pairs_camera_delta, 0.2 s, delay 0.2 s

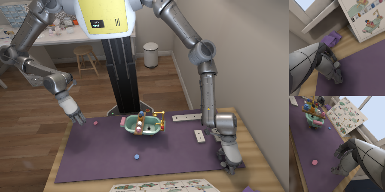R -352 125 820, 5 69 72, 62 54 -57, 39, tips 14 23 134, 26 78 135, 7 79 135, -11 44 71. L 382 333 720, 6 71 70, -23 -67 70, 21, tips 15 -25 122, 17 -76 124, 7 -47 80, -11 -43 71. Base. Camera 780, -5 -69 -72

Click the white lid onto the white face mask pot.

R: position x=+0 y=+0 z=+0 grip=+1 thumb thumb_x=+0 thumb_y=+0 thumb_z=+0 middle middle_x=+0 middle_y=+0 middle_z=+0 ring ring_x=+0 ring_y=+0 ring_z=-1 | L: position x=+0 y=+1 z=+1 rotation rx=-0.1 ry=+0.0 rz=+0.0 grip=-8 thumb thumb_x=+1 thumb_y=-5 thumb_z=+0 index index_x=+1 index_y=+7 index_z=+0 middle middle_x=+0 middle_y=+0 middle_z=+0 ring ring_x=+0 ring_y=+0 ring_z=+0 | base forward=+0 left=+0 turn_left=+0.0
